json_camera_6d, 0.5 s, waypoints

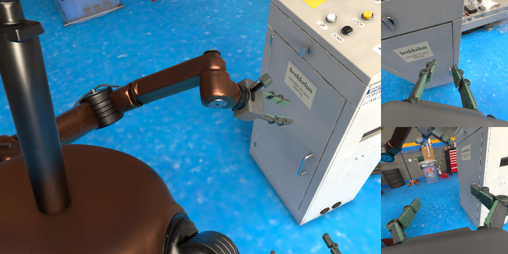R 291 314 923, -25 -70 67, 96 -29 5, 138. L 270 -46 991, 79 16 60, 5 94 -33, 48. Camera 1523, -5 -63 -78
{"right": {"position": [0.291, 0.314, 0.923], "rotation": [-0.161, -0.651, -0.742, 0.955, -0.291, 0.048], "gripper": 0.138}, "left": {"position": [0.270, -0.046, 0.991], "rotation": [0.616, -0.289, -0.733, 0.054, 0.943, -0.327], "gripper": 0.048}}

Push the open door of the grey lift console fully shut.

{"right": {"position": [0.291, 0.314, 0.923], "rotation": [-0.162, -0.652, -0.741, 0.956, -0.291, 0.047], "gripper": 0.138}, "left": {"position": [0.257, -0.042, 0.991], "rotation": [0.620, -0.293, -0.728, 0.053, 0.941, -0.333], "gripper": 0.110}}
